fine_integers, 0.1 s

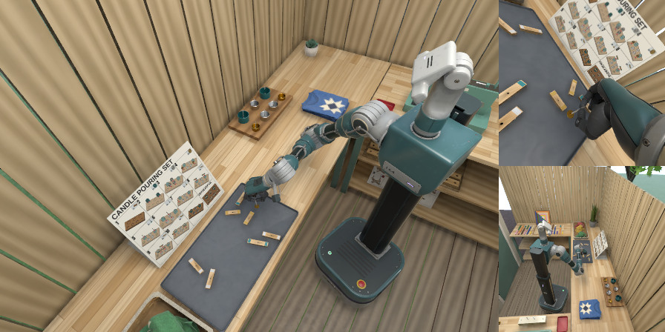R 440 -342 92, 2 -1 -100, 72 -69 2, 0, tips 17 37 106, 19 52 108, 7 43 72, -10 41 63, -21 39 57. Base. Camera 808 206 1187, -33 -51 -79, -79 61 -6
43987,-34186,9214,28706,12263,240,0,1714,3685,10616,1910,5158,10795,671,4335,7153,-996,4084,6312,-2148,3908,5736,0,0,0

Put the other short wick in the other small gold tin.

39303,-38123,9397,28918,11551,169,0,1723,3807,10571,1922,5077,10754,659,4328,7207,-1001,4098,6294,-2122,3906,5729,5,0,0
